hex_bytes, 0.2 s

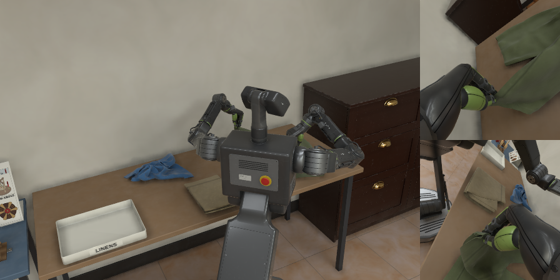R 364 981 1766, -8 100 0, -97 -7 -22, 0, tips 14 38 125, 23 52 126, 4 55 127, -13 47 121, -27 48 109. L 101 990 2100, 2 100 1, -83 2 -55, 0, tips 13 -40 125, 21 -51 126, 3 -51 126, -12 -47 122, -28 -49 109. Base. Camera 1166, -3 45 89, 100 6 0

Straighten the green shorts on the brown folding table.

8C18778DE86081D755FFF80080080080080080080080080080080080080080080084E7FD80F7E680B84EFFF800800800800800800800800800800800800800800800800800800
